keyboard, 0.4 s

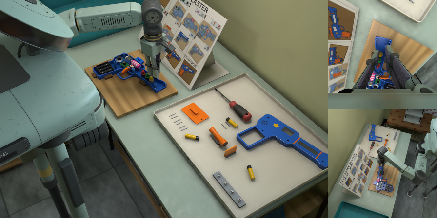R -55 904 1105, 0 100 0, -59 0 -81, 16. Base. Camera 1004, -2 71 71, 100 3 0

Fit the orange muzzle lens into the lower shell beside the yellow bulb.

> d65 r4 s84 q18
